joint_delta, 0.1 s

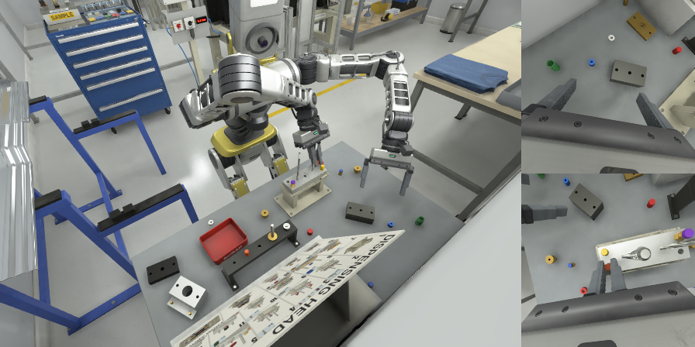R joints 129 -3 -111 120 -88 65 120, 324 45 125, 42 -1 -91, -1 -100 0, 10. L joints 94 55 -102 104 -87 46 -5, 509 158 84, 35 -46 -82, -80 -60 0, 109. Torso joints 339. Base. Camera 722 -428 714, -58 36 -73, 57 82 -5

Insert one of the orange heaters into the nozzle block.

R500499499500499499501512
